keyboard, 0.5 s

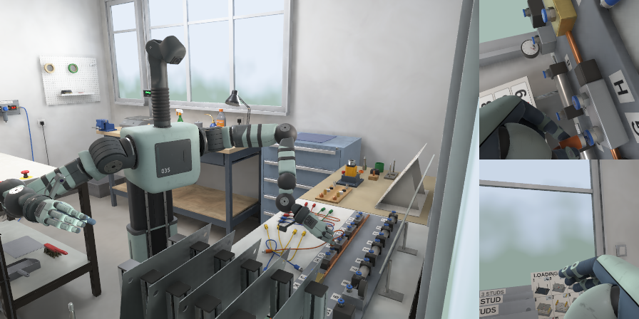R -338 310 675, 91 41 3, 23 -45 -86, 81, tips 13 -10 103, 18 89 104, 3 90 105, -11 90 102. L 308 555 1030, 76 63 16, -25 5 97, 1, tips 13 -31 104, 13 -51 106, 6 -38 53, -9 -37 47. Base. Camera 632, 0 25 97, 100 1 0

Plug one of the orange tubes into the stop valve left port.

L> f2 k1 x1 index 0 0 -1
